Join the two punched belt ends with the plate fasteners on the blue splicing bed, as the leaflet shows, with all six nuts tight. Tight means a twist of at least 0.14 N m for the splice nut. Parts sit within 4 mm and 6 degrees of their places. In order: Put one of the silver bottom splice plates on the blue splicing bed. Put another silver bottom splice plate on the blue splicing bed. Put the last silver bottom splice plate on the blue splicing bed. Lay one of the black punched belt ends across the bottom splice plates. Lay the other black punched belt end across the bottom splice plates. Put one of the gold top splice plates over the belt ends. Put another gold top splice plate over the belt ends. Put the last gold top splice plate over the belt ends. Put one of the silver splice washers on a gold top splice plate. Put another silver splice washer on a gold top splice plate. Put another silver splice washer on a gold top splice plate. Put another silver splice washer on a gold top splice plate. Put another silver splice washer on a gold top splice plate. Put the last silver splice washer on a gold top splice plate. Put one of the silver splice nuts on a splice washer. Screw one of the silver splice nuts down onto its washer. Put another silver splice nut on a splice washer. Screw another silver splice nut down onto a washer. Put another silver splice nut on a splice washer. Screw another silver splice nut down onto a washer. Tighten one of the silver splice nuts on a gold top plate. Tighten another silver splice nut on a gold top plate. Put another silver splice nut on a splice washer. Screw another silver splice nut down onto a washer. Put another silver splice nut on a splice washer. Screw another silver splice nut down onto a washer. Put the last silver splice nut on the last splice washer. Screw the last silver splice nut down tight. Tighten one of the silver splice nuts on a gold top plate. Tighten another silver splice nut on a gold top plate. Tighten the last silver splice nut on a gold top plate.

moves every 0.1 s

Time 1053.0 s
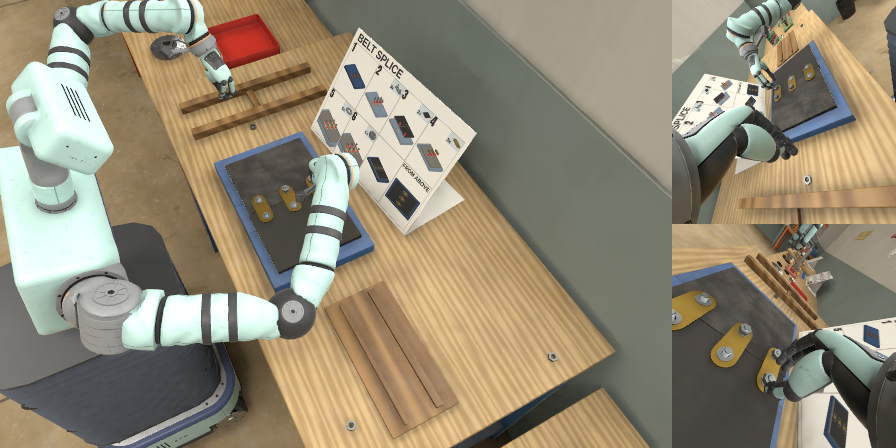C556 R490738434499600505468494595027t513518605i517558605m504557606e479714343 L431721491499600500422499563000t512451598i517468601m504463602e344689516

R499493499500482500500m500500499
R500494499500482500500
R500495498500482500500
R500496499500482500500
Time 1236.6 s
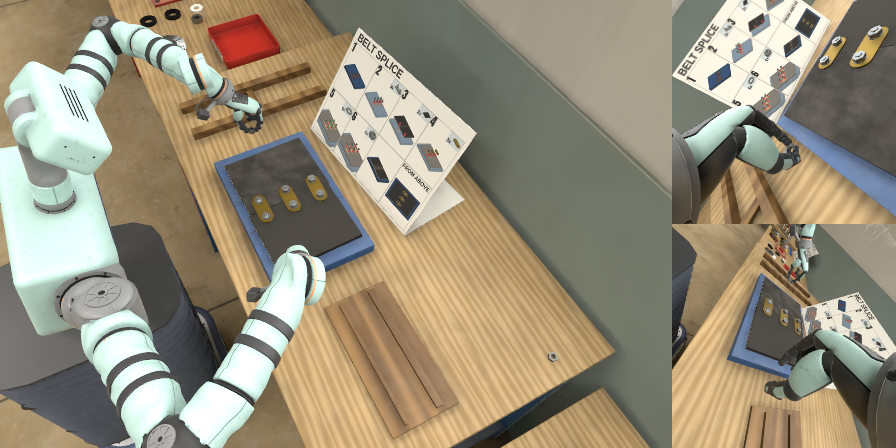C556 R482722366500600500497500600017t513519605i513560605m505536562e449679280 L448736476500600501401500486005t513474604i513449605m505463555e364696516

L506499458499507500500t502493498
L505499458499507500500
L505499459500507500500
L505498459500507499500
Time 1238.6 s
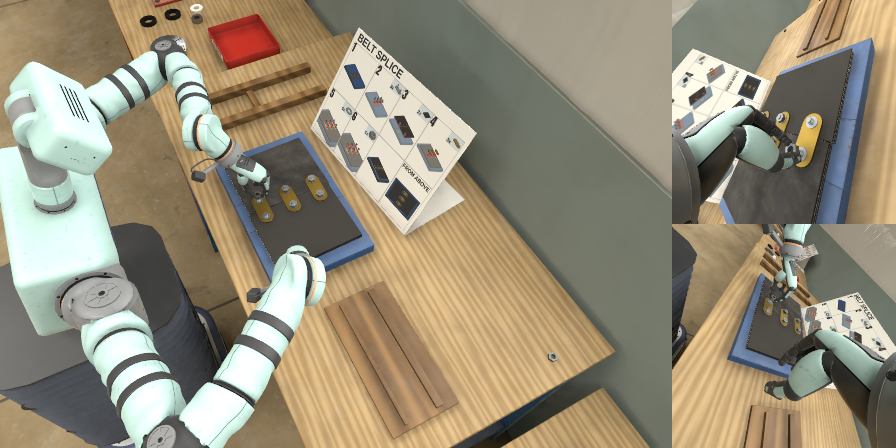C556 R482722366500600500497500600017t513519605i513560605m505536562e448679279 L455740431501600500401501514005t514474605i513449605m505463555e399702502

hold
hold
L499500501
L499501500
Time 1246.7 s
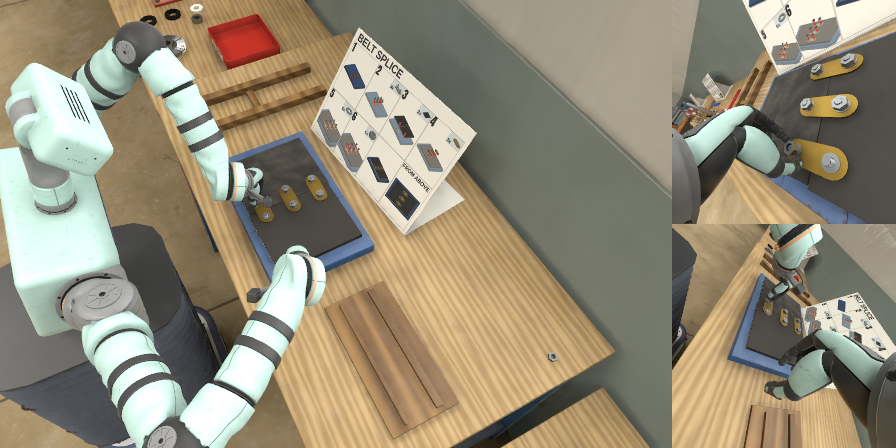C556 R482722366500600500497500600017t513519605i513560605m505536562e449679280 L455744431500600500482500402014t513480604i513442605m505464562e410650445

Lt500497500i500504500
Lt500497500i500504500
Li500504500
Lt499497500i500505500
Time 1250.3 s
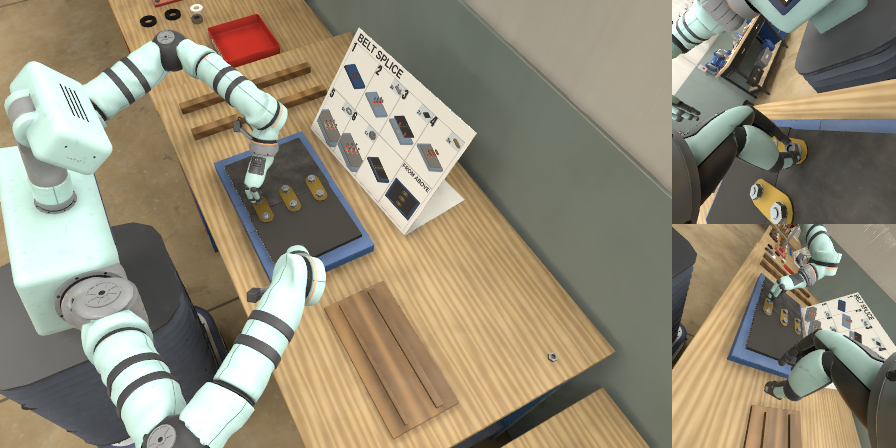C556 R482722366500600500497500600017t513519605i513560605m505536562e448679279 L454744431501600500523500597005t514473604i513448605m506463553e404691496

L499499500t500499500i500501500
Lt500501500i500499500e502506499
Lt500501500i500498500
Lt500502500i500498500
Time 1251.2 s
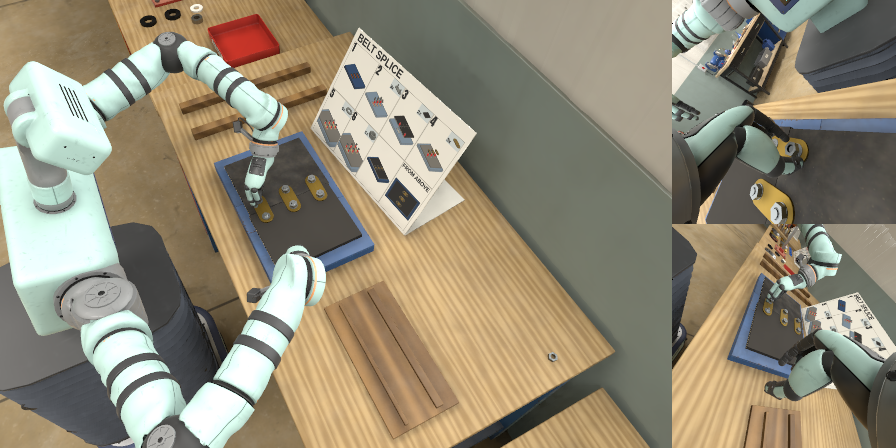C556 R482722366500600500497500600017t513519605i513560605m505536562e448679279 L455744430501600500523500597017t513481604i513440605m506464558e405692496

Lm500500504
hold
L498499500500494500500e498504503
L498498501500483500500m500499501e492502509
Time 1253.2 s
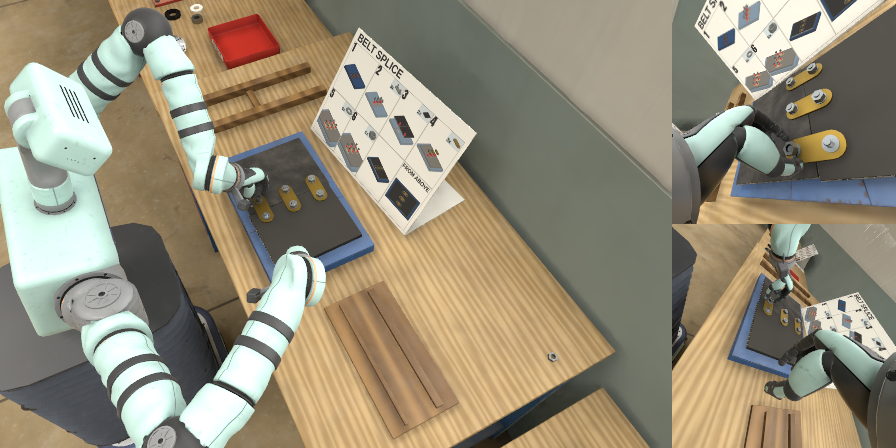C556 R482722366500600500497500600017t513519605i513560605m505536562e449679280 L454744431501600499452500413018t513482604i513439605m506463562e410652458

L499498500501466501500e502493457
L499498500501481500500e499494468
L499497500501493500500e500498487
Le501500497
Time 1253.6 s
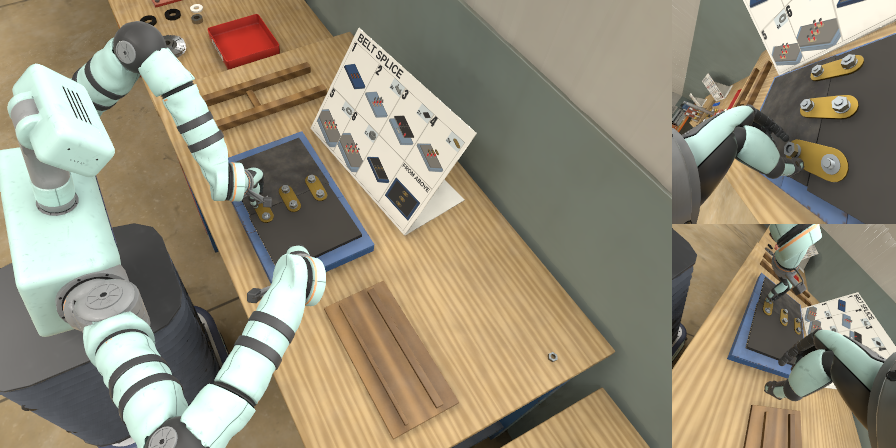C556 R482722366500600500497500600017t513519605i513560605m505536562e449679280 L455744431501600500483500401018t513482604i513439605m506463562e410650445

hold
hold
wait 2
L499499501
hold
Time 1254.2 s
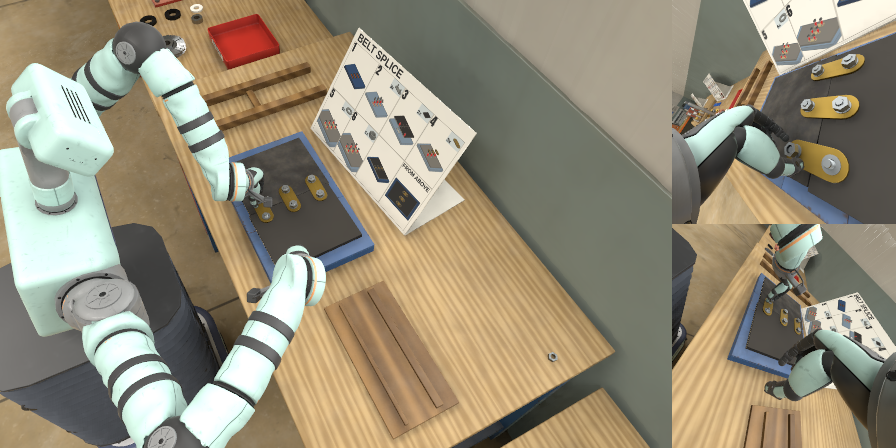C556 R482722366500600500497500600017t513519605i513560605m505536562e449679280 L455744431500600500483500402018t513482604i513439605m506463562e410650445

hold
Lt500498500i500502500
Lt500495500i500505500
Li500505500
Lt500495500i500505500
Lt500496500i500506500
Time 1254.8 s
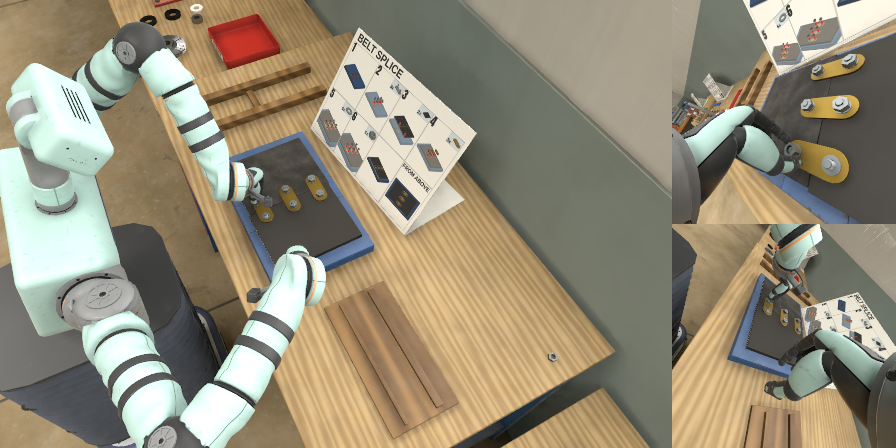C556 R482722366500600500497500600017t513519605i513560605m505536562e449679280 L455744431500600500483500402011t513478604i513444606m506463562e410650445

Lt500496500i500506500
Lt500496500i501506500
Lt499500500i501503500
Lt500496499i501505498
Lt500492498i501509497m500500498
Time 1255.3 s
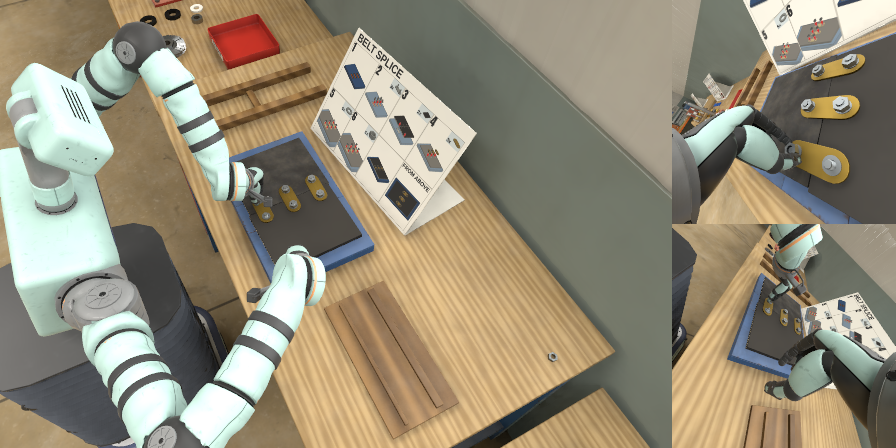C556 R482722366500600500497500600017t513519605i513560605m505536562e449679280 L455744431500600500483500402006t513475605i513449606m506463562e410650445

L499499500500501500500t501489497i501511496m500500497
L499499500500510500500
L499498500500522500500t501489496i502512496m500500497
L498498500499535500500t501489497
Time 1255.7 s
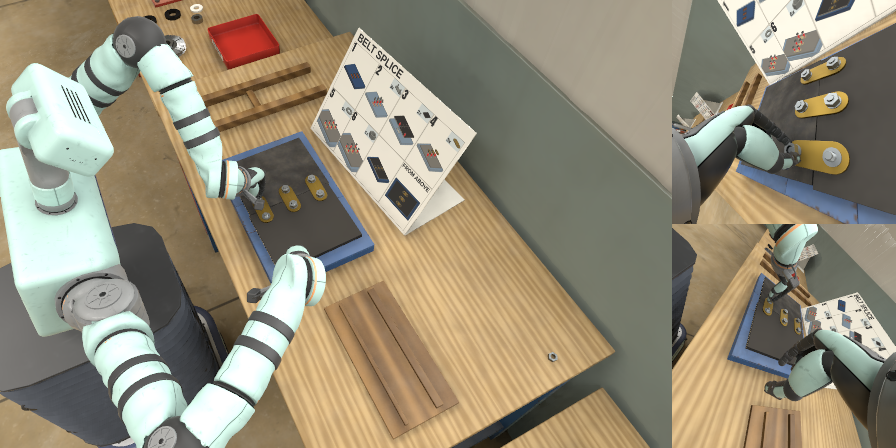C556 R482722366500600501497499600017t513519605i513560605m505536562e449679280 L455744431500600500460500408005t513474604i513449605m506463558e410649448

L498499500499545500500m500500497
L499499500500550499500
L499498500500551499500
L498499500500551500500m500500498
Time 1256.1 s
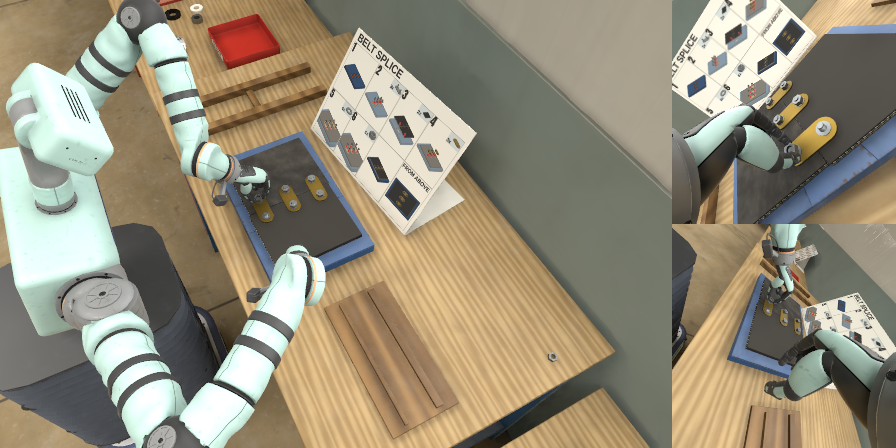C556 R482722366500600501497499600017t513519605i513560605m505536562e449679280 L455744431500600500412500452005t513474604i513449605m506463556e405653470

L498499501499551500500
L499499501499552500500
L498499501500551500500m500500498
L498499501500546500500
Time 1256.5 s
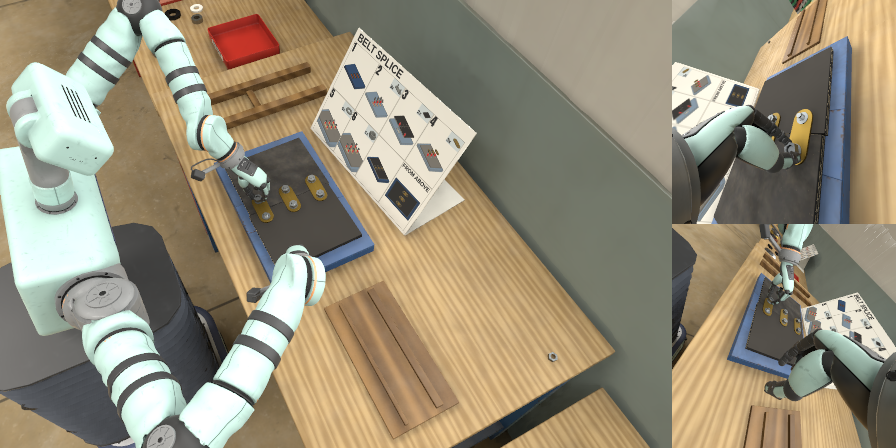C556 R482722366500600500497500600017t513519605i513560605m505536562e448679279 L455744431500600501407499536005t514473604i513449606m506463554e396662490

L499499501499539500500
L500498501499535500500e497515512
L501499501500538500500e501543525
L500499502499543500500e506559525
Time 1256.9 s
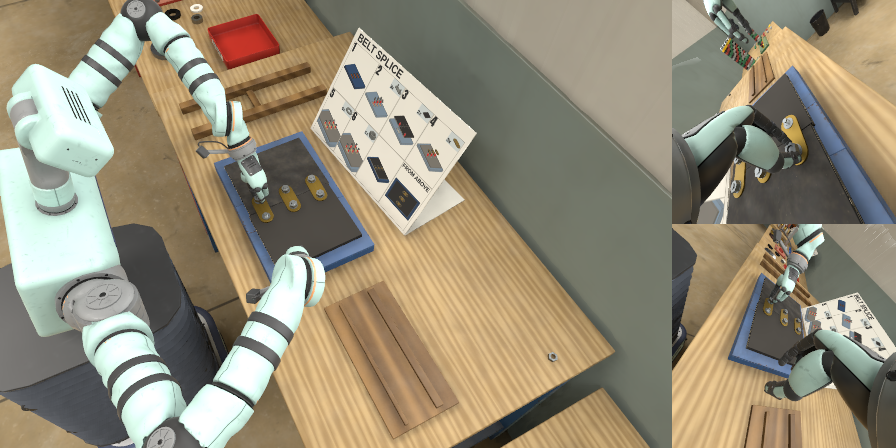C556 R482722366500600501497499600017t513519605i513560605m505536562e449680279 L455744431501600502443499582005t514474605i513449605m506463553e394671497

L499499502498547501500e512554513
L498499501499550501500e520542498
L498499500499546501500t498491497e523529489
L499499500499537501500
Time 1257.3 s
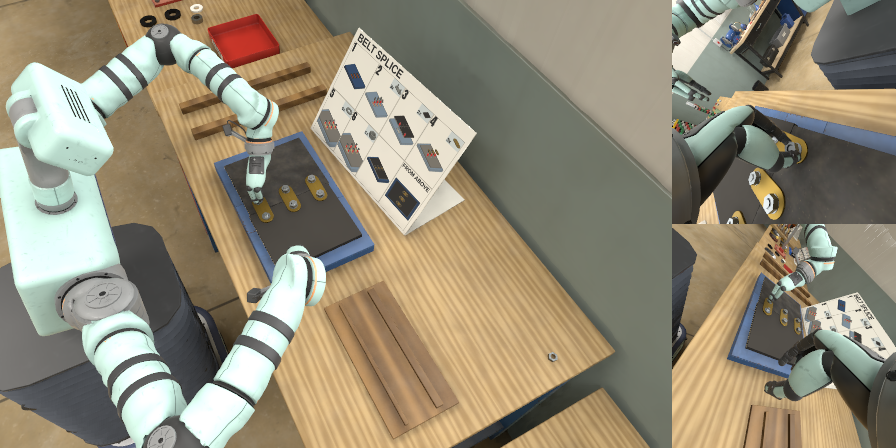C556 R482722366500600500497500600017t513519605i513560605m505536562e448679279 L455744431501600501509499600005t514473604i513448606m506463553e401688499

L499498500499523500500
L499499500500509500500
hold
L499498501
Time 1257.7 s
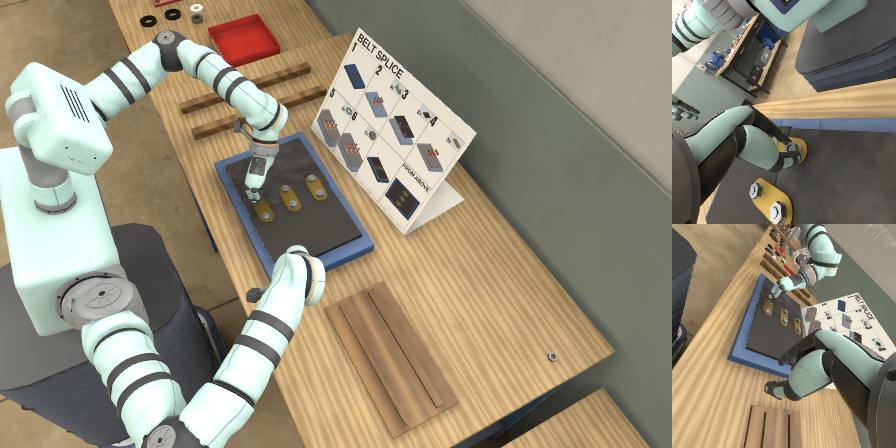C556 R482722366500600500497500600017t513519605i513560605m505536562e449679279 L455744431501600500522500597005t514473604i513449606m506463553e405691496

Lt498491497i502512496
L499499501t499496499i501506499
Lt500501500i500499500
Le501506500
Lt500502500i500499500
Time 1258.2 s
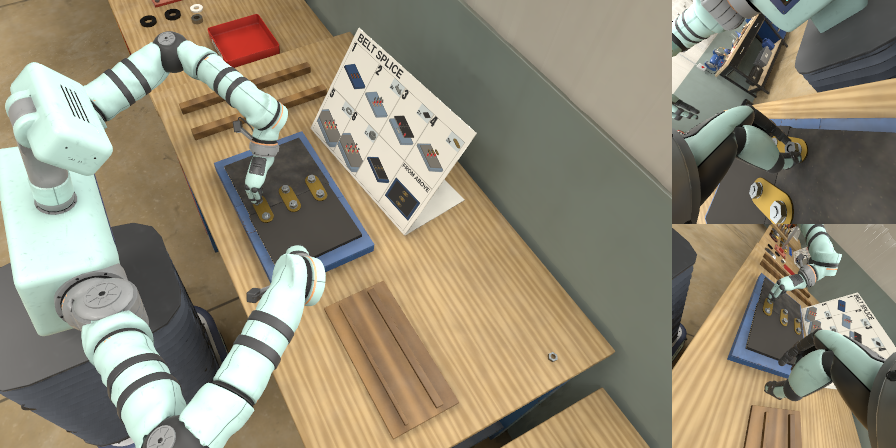C556 R482722366500600500497500600017t513519605i513560605m505536562e449679279 L455744431501600500522500597007t514475604i513447606m506463553e405692496

L499499500t500502500i500499500
Lt500504500i500497500
Lt500508500i500491499m500501504
Lt499506500i500493499
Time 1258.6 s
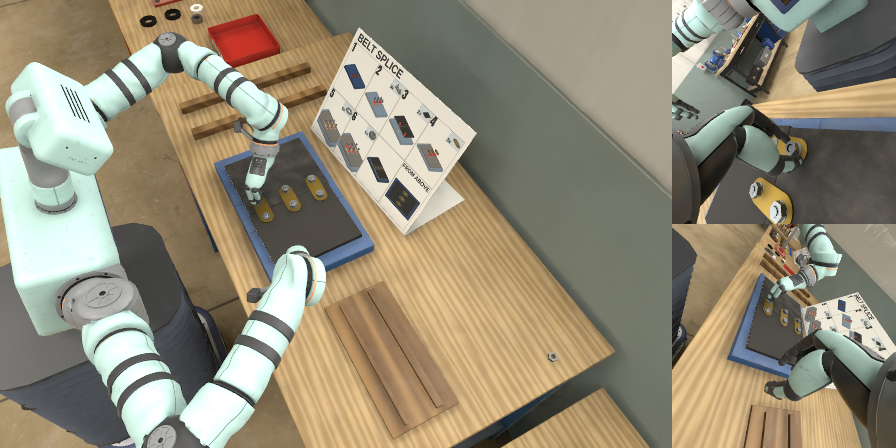C556 R482722366500600500497500600017t513519605i513560605m505536562e448679279 L455744431501600500522499597015t514480604i513441606m506463555e405692496

Lm499500505
Li500499500m499500505
L498499500500493500500m500500505
L499499500500481500500e490501510
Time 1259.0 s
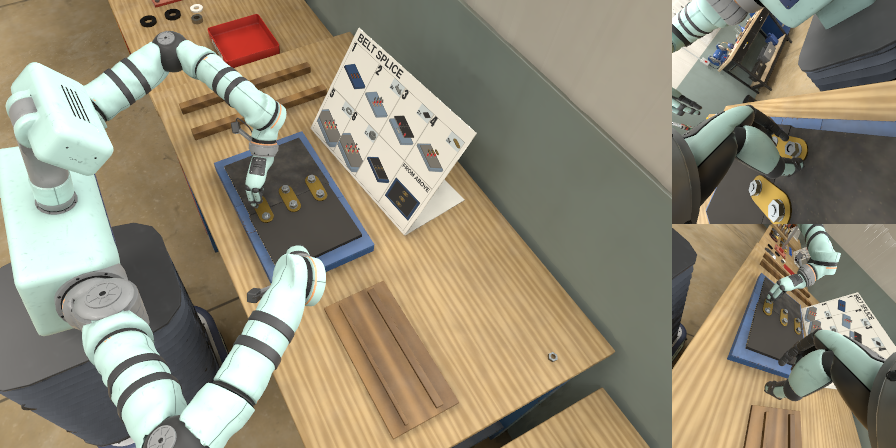C556 R482722366500600500497500600017t513519605i513560606m505536562e448679279 L455744431500600501514499599018t513482604i513439605m505464561e404692497

L498498501500468500500m500500502e483495514
L498499501499456500500e478482514
L498498501500451499500
L498498500500452499500
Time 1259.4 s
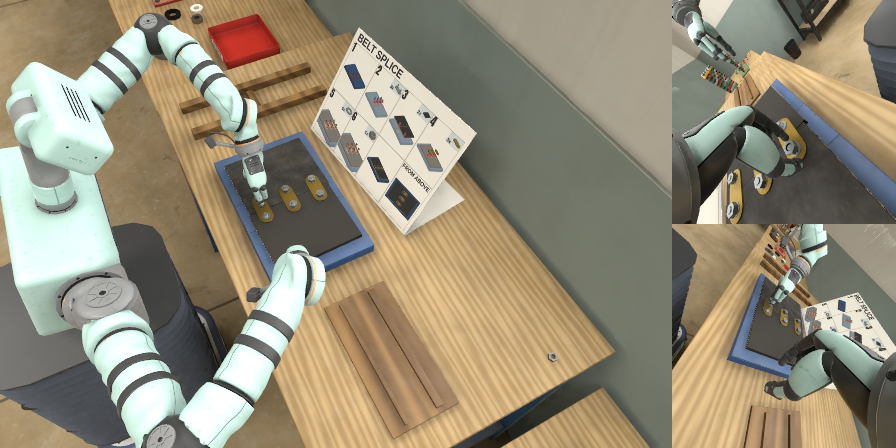C556 R482722366500600500497500600017t513519605i513560605m505536562e448679279 L455744431500600502450499586018t513482604i513439605m505464562e396684502

L499498499499454499500
L498498500499456500500
L498498500500457500500
L499498500500454499500
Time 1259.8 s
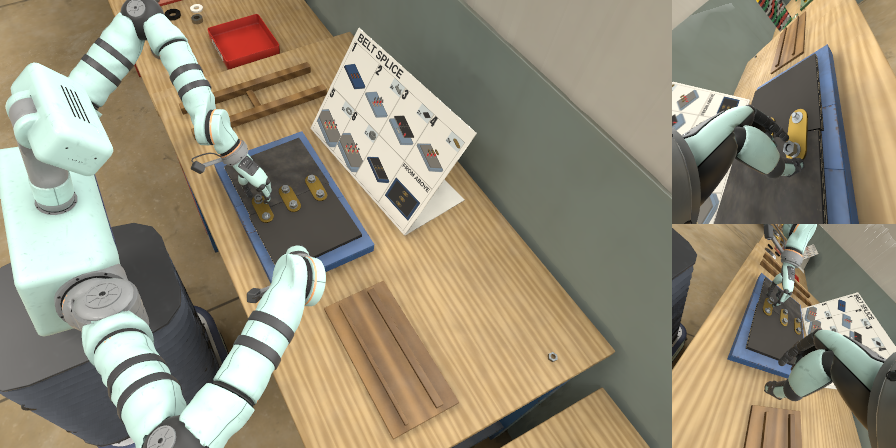C556 R482722366500600500497500600017t513519605i513560605m505536562e449679279 L454744431498600500407499536018t513482604i513439605m505464562e395670497

L499498500500450498500
L500498500501448499500
L500498499501448499500
L499498499501448499500e523470440
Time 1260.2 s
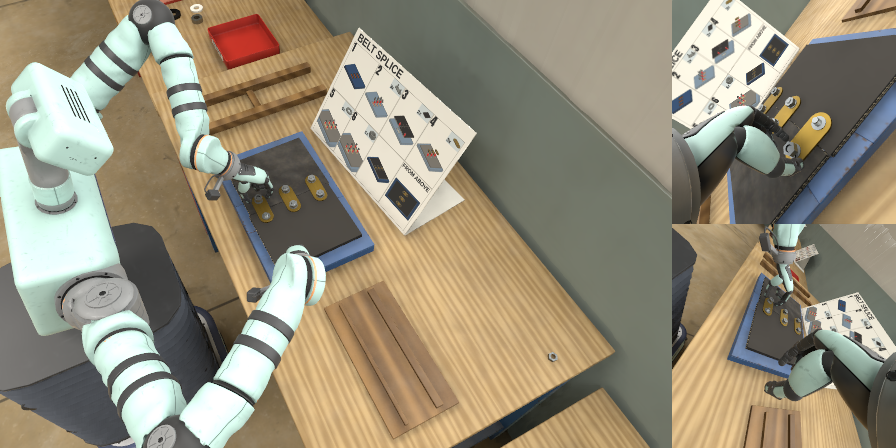C556 R482722366500600500497500600017t513519605i513560605m505536562e449679280 L455744431500600498409499459018t513482604i513439605m505464562e404663483

L499498500502448500500e518470435
L499497501502448500500e514479438
L499497501501450500500
L498497500501458501500e507492453
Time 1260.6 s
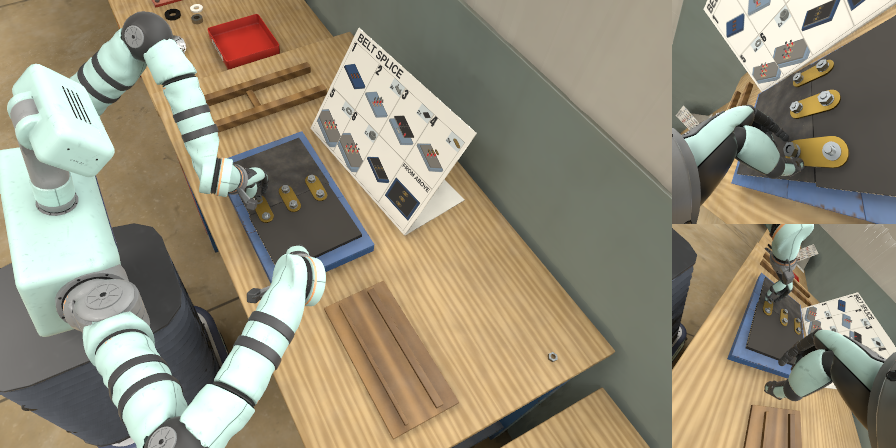C556 R482722366500600500497500600017t513519605i513560605m505536562e449680280 L455744431501600499462499408018t513482604i513439605m505464562e410653457

L498497500501469501500e502491457
L499498500501484500500e500494472
L499498500501495499500
hold
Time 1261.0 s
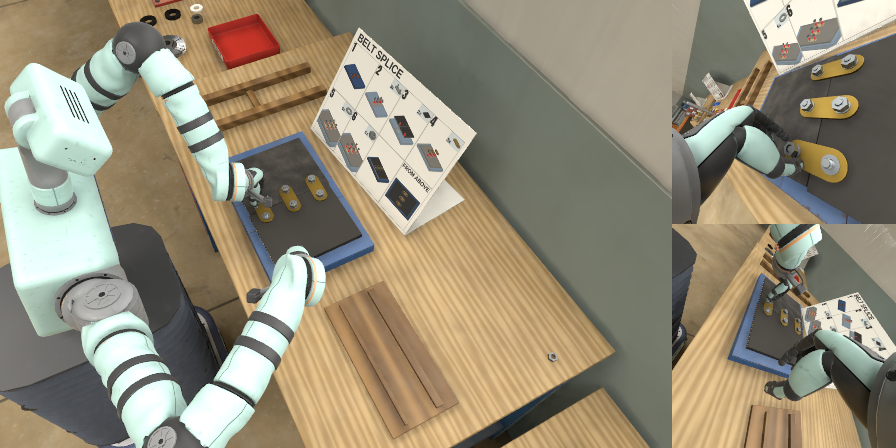C556 R482722366500600500497500600017t513519605i513560605m505536562e449679280 L455744431501600500483500401018t513482604i513439605m505464562e410650445

hold
hold
hold
Lt500495500i500505500
hold
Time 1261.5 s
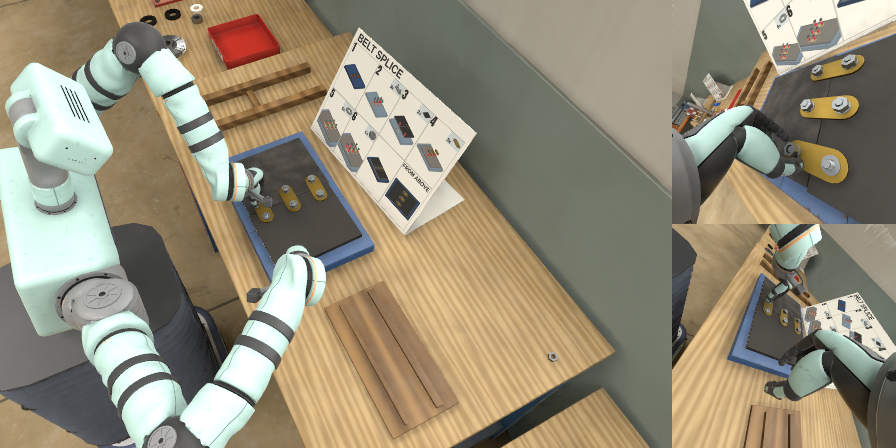C556 R482722366500600500497500600017t513519605i513560605m505536562e449679280 L455744431501600500483500402017t513482604i513439605m505464562e410650445

Li500505500
Lt500496500i500505500
Lt500496500i500505500
Li500505500
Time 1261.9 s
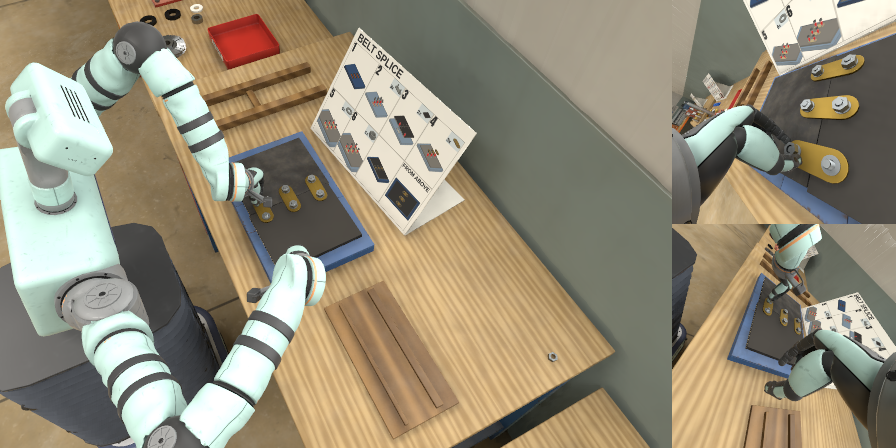C556 R482722366500600500497500600017t513519605i513560605m505536562e449679280 L455744431501600500483500402008t513476604i513446605m505464562e410650445

Lt499496500i500505500
Lt499496500i500501500
L499499501500506501500t500498499i501504499
L499499501500518501500t500494498i501508497m500500498
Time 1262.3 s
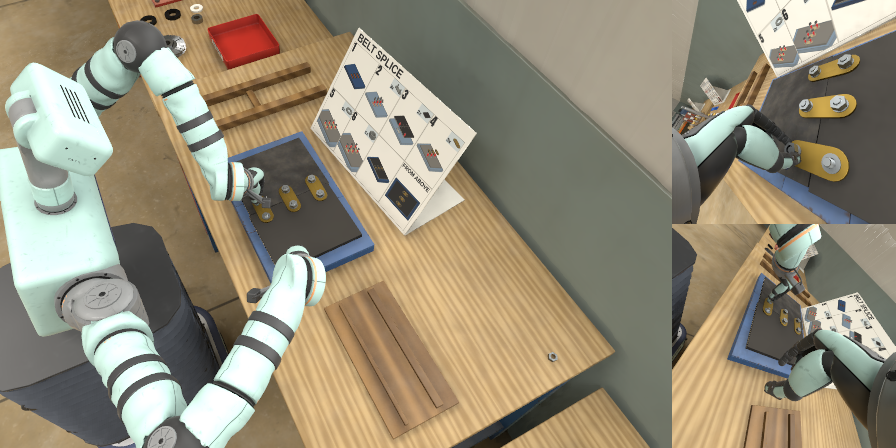C556 R482722366500600501497499600017t513519605i513560605m505536562e449679280 L455744431500600500475500403006t513474605i513448606m505464562e410650446

L498499501500531500500t501490497i502512496m500500497
L498499501500543499500t501490497
L498499500499549500500t501489497m500500497
L499499500499551500500t500489497m500500497
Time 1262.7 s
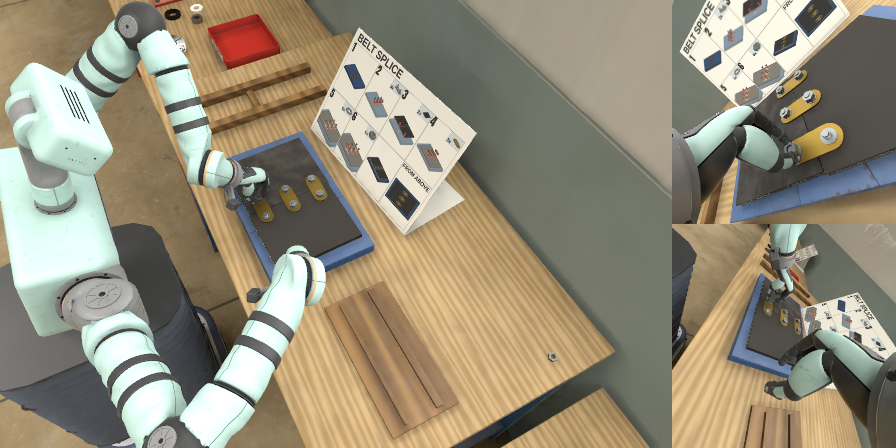C556 R482722366500600501497499600017t513519605i513560605m505536562e449679280 L455744431500600500421500439005t514474604i513449605m505464559e407650461

L499499500500552500500t500490497
L498499500500551500500m500500497
L498499501499551500500
L498499501499552500500
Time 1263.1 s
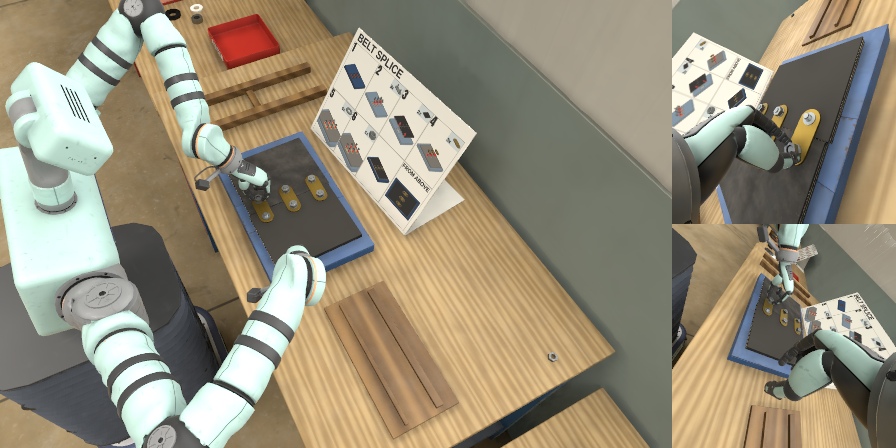C556 R482722366500600501497499600017t513519605i513560606m505536562e449679279 L455744431499600501401499513005t513473604i513449605m505463556e399660486

L498499501499548500500m500500498e483510523
L498499501499540500500e490496505
L500498501499533499500e496500504
L501498501499533499500m500499499e500531521
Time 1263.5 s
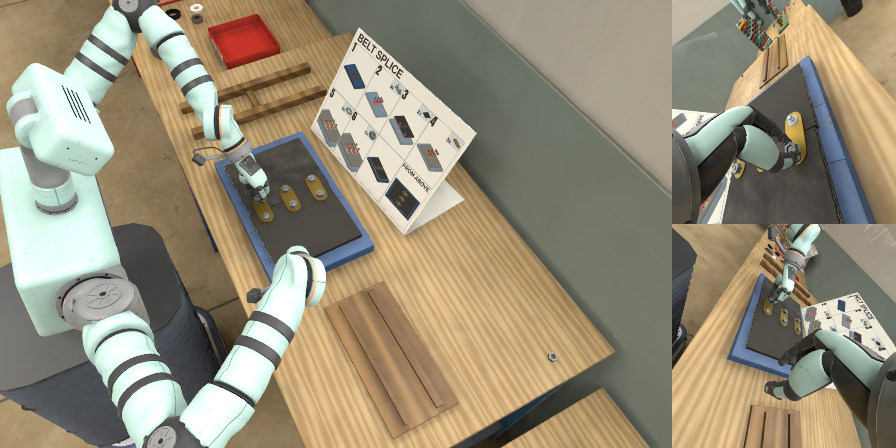C556 R482722365500600501497499600017t513519605i513560605m505536562e448679279 L455744431500600501425499566005t514474604i513449605m505463554e394661492

L500499501500539500500e504560532
L499499502499546501500
L499499502499550501500
L499499500499549500500
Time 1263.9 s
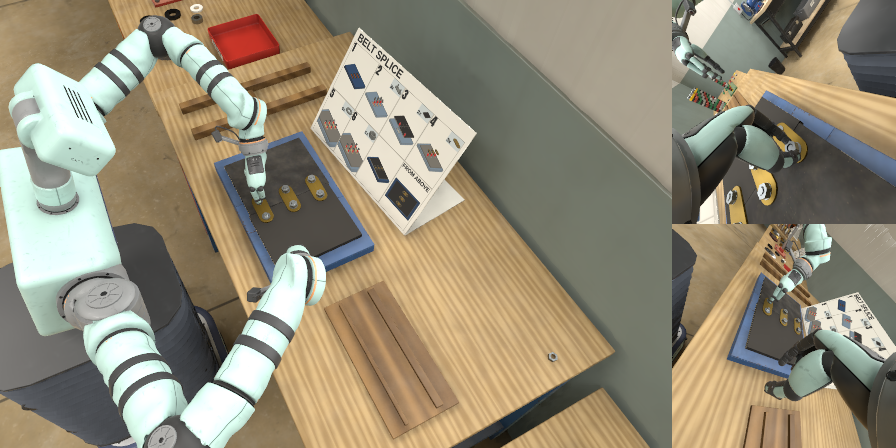C556 R482722366500600500497500600017t513519605i513560605m505536562e449680279 L455744431501600501486499599004t515472604i513448606m505463553e398684500

L499498499499541500500
L499498499499530501500e519511485
L499498500499516501500
hold
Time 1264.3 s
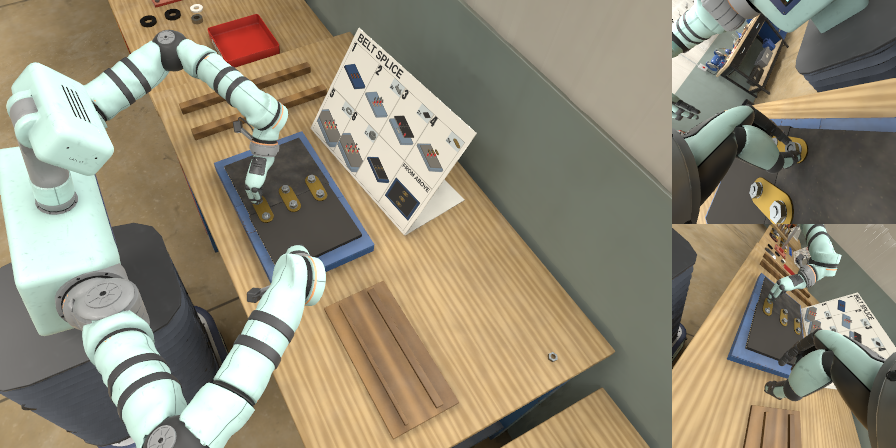C556 R482722366500600500497500600017t513519605i513560605m505536562e448679279 L455744431501600500523500597005t514473604i513448605m505463553e405691496

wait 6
Lt499494498i501508497
Lt499498499i500502499
Lt500501500i500499500e501506500
Lt500501500i500498500
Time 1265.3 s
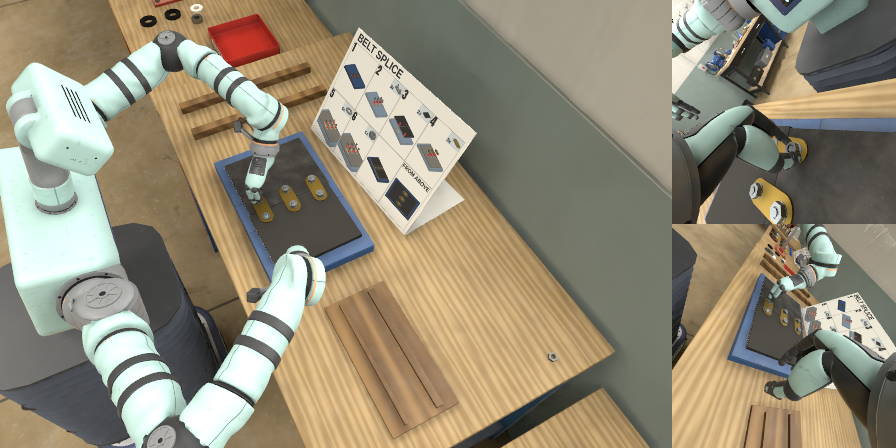C556 R482722366500600500497500600017t513519605i513560605m505536562e448679279 L455744431500600500522500597007t514474604i513447605m505463553e405692496

Lt500502500i500498500
Lt500502500i500498500
Lt500506500i500494500m500500502
Lt499506500i500493500m500501505
Lm500500505
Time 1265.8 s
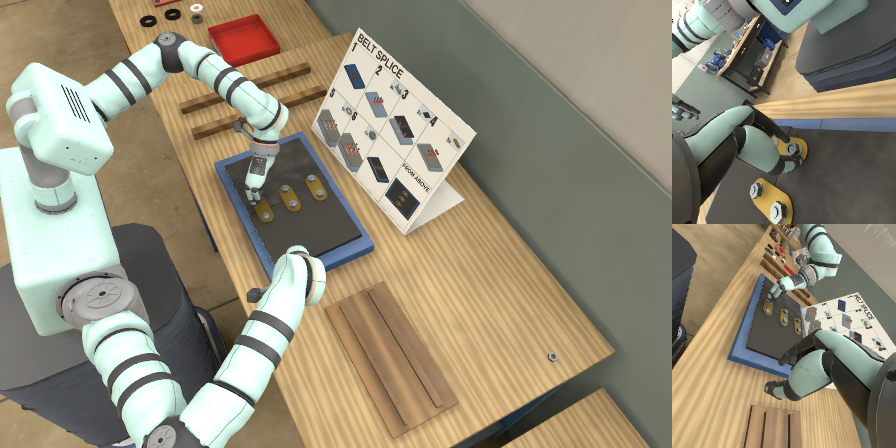C556 R482722366500600500497500600017t513519605i513560606m505536562e448679279 L455744431500600500523500597015t514480604i513441605m505463555e405692496

Lt499503500m500500505
L498499500500497500500m500500504
L498499500500487500500m500501503e493503507
L498499501500475500500m500500502
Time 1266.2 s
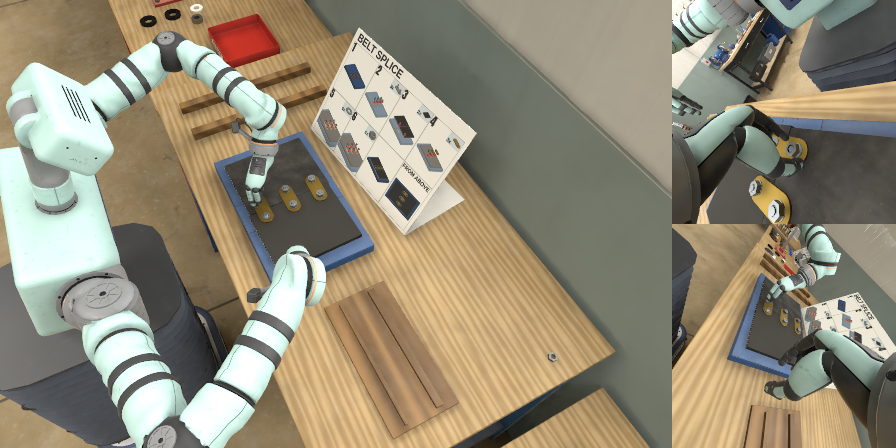C556 R482722366500600500497500600017t513519605i513560605m505536562e448679279 L455744431500600500514500599018t513482604i513439605m505463561e403692498

L499499501500462500500
L499498501500453500500m500500501
L499498501500451499500
L498498500500453499500
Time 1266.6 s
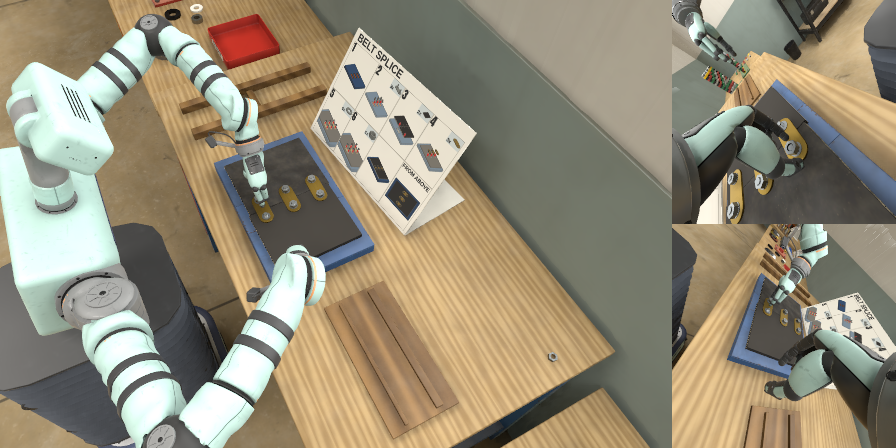C556 R482722366500600500497500600017t513519605i513560605m505536562e448679279 L455744431500600501458499591019t513482604i513438605m505463562e395682502

L498498499500455499500
L498498500500457500500
L499498500499455499500
L499498500500451499500e517486478
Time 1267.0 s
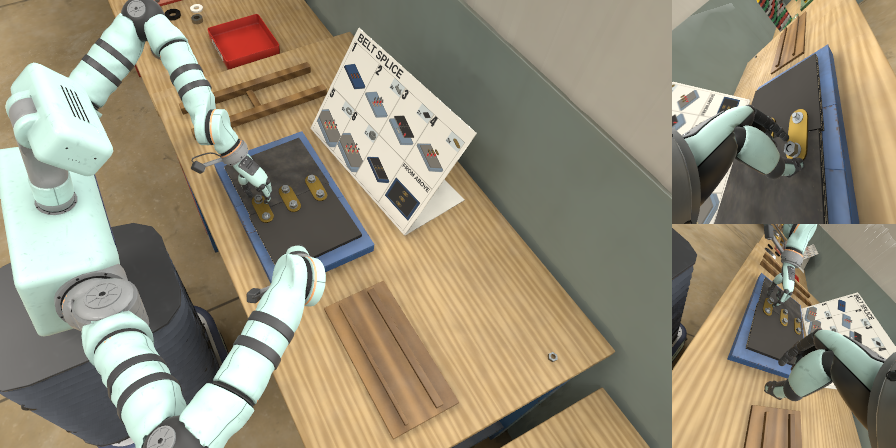C556 R482722366500600500497500600017t513519605i513560605m505536562e449679279 L455744431499600500407499536018t513482604i513438605m505464562e395670497

L500498500500449499500e524480466
L500498499501448499500
L499498499502448500500
L499499500502449500500e521472438
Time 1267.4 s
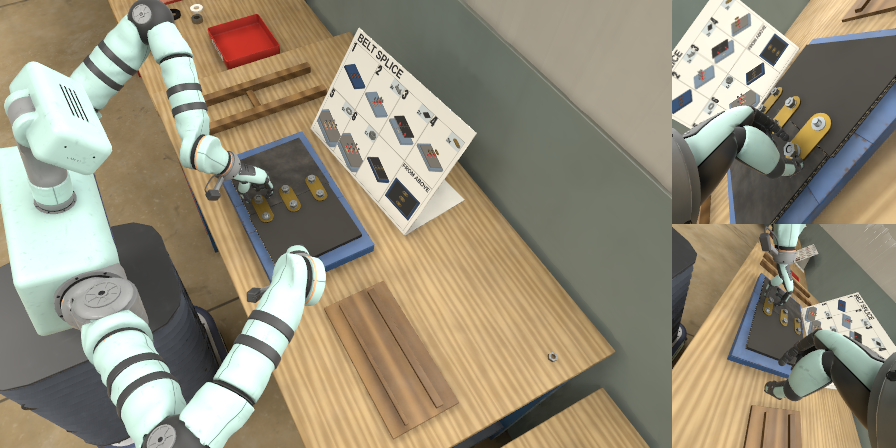C556 R482722366500600500497500600017t513519605i513560606m505536562e449679279 L455744431500600498409499459018t513482604i513438605m505464562e406661479

L499498501502449500500e515474436
L499497502502448500500
L498497501501453500500
L498498500501463500500e504492456
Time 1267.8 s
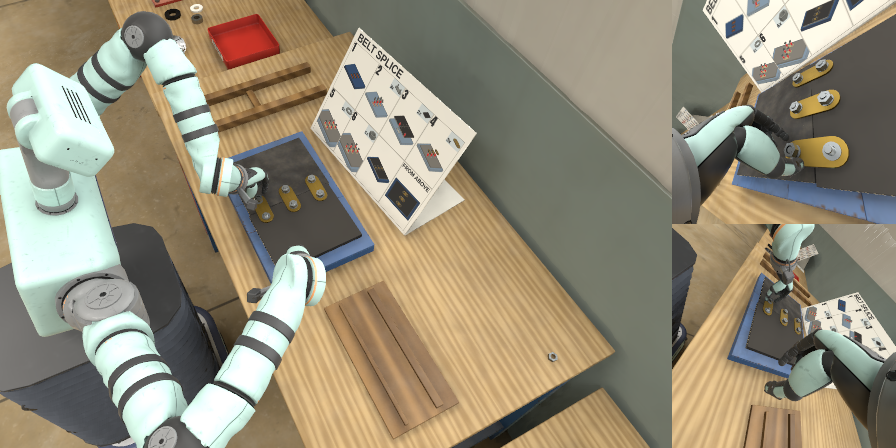C556 R482722366500600500497500600017t513519605i513560605m505536562e449679280 L455744431500600499454499411018t513482604i513438605m505464562e411652455

L498498500501476500500e501493464
L499497500501490500500e500497482
hold
L499499501500500500500
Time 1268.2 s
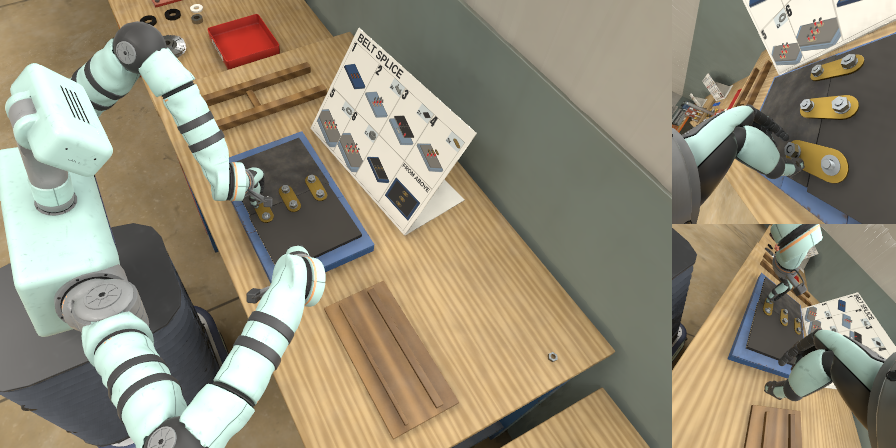C556 R482722366500600500497500600017t513519605i513560605m505536562e449679280 L455744431501600500482500402018t513482604i513438605m505464562e410650445

hold
Lt499496500i499505500
L498498500
Lt500496500i500505500
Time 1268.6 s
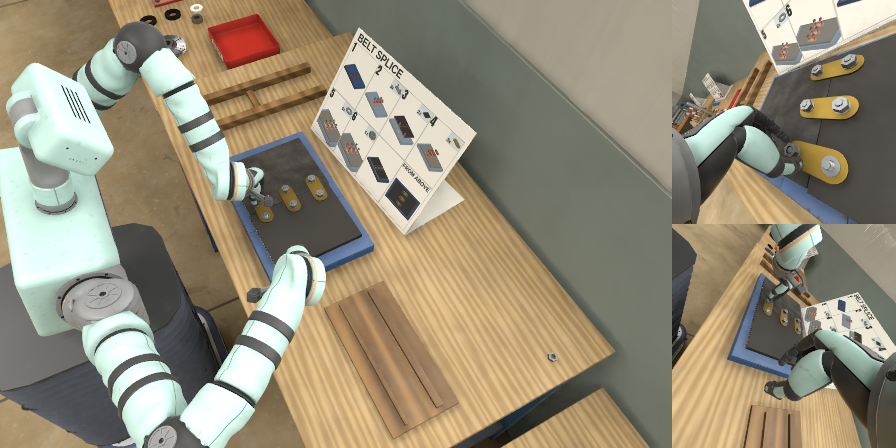C556 R482722366500600500497500600017t513519605i513560606m505536562e449679280 L455744431501600500483500402014t513480604i512442605m505464562e410650445

Lt500496500i500506500
Li500506500
Lt500496500i500506500
Li501506500
